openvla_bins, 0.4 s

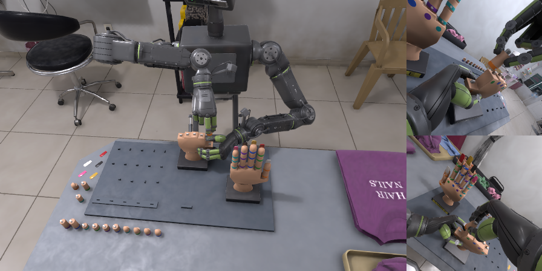R 23 -31 902, 3 72 69, 10 69 -72, 11, tips 15 35 124, 23 61 125, 5 61 125, -10 43 56, -22 42 51. L -7 43 987, -98 4 21, 11 -74 66, 22, tips 15 -28 124, 24 -65 125, 6 -65 125, -11 -43 56, -22 -41 51. Base. Camera 871, -4 -66 -75

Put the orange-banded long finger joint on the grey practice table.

128 125 125 128 128 128 0 127 122 131 128 130 129 129 130 130 128 128 128 128 128 128 128 128 128 128 128 128 18 128 128 128 128 128 128 128 128 128 128 128 128 128 128 128 128 128 128
